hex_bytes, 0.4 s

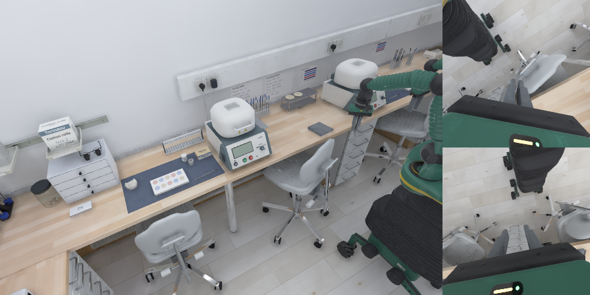R 1078 860 1285, 0 100 0, -90 0 -44, 40. L 674 860 1132, 0 100 0, -95 0 31, 7. Base. Camera 1115, -6 63 77, 100 10 0

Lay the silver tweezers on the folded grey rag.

7F180B804800800800A317FD812808800800800F52C22799804
